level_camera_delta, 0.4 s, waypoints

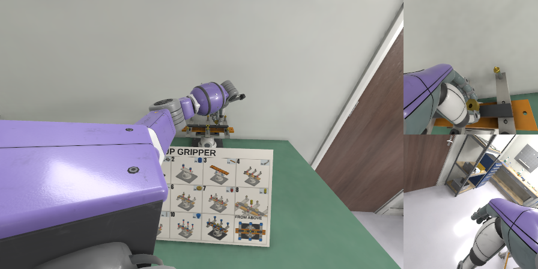R 460 41 -347, 0 100 0, 96 0 29, 96, tips 15 -12 123, 21 106 124, 4 106 125, -13 107 122. L 89 332 689, 3 100 5, 39 4 -92, 19, tips 15 -29 124, 24 -61 125, 5 -64 125, -10 -43 55. Base. Head 63 32. Camera 516, 0 52 85, 100 0 0

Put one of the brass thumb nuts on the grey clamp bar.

R500500500t500500500 L501502500500500500485t502479493i499509497m500511495r500500500 B500500500 E499500
